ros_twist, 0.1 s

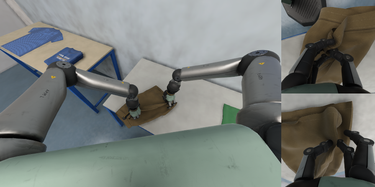R 452 -275 851, 1 -1 -100, -89 -46 0, 0, tips 0 4 137, 23 49 147, 0 17 151, -23 49 147. L 373 0 851, 1 0 -100, 83 55 0, 0, tips 0 3 143, 23 8 140, 0 -13 149, -23 9 142. Base. Head -8 58. Camera 124 -11 1565, 52 -7 -85, -14 -99 0

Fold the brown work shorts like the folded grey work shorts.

right_twist: {linear: {x: -0.007, y: -0.004, z: 0.009}, angular: {x: 0.11, y: -0.25, z: 0.00}}
right_gripper: {position: 0.000}
right_thumb: {thumb_x: 0.000, thumb_y: 0.000, thumb_z: 0.000}
right_index: {index_x: 0.000, index_y: 0.000, index_z: 0.000}
right_middle: {middle_x: 0.000, middle_y: 0.000, middle_z: 0.000}
right_ring: {ring_x: 0.000, ring_y: 0.000, ring_z: 0.000}
left_twist: {linear: {x: -0.006, y: -0.007, z: 0.006}, angular: {x: 0.11, y: -0.24, z: 0.00}}
left_gripper: {position: 0.000}
left_thumb: {thumb_x: 0.000, thumb_y: 0.000, thumb_z: 0.000}
left_index: {index_x: 0.000, index_y: 0.000, index_z: 0.000}
left_middle: {middle_x: 0.000, middle_y: 0.000, middle_z: 0.000}
left_ring: {ring_x: 0.000, ring_y: 0.000, ring_z: 0.000}
cmd_vel: {linear: {x: 0.000, y: 0.000}, angular: {z: 0.00}}
head: {pan: 0.00, tilt: 0.00}
